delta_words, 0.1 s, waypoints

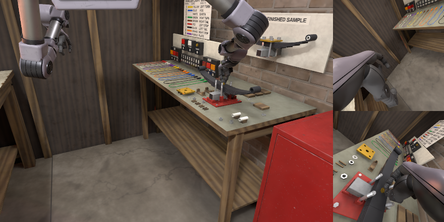R 325 373 1226, 12 99 10, -33 -5 94, 0, tips 13 42 122, 21 52 123, 5 45 63, -12 43 56, -28 40 51. L -536 210 1207, 0 100 0, 7 0 -100, 38, tips 15 -10 115, 24 -82 117, 5 -43 74, -11 -40 66, -27 -38 59. Base. Camera 1353, 0 41 91, 100 1 0

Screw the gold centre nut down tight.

R left 2 down 6 near 2 cw 10t503509497i499489495m500499501r500500500l500500500 L left 1 near 1 tipaway 0 close 1t499500500i500500500m500500500r500500500l500500500 B500500500
